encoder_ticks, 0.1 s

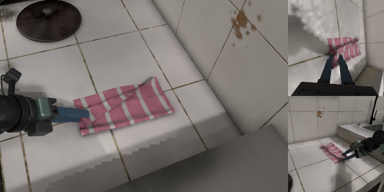R joints 32 1 -14 126 20 -88 88, 502 -56 29, 68 14 -72, 73 -22 64, 19. Torso joints 526. Camera 487 -367 559, 28 49 -83, 92 -39 9
2413,2058,1888,3485,2281,1051,3055,19,526

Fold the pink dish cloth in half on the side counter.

2410,2065,1887,3477,2279,1054,3058,19,526
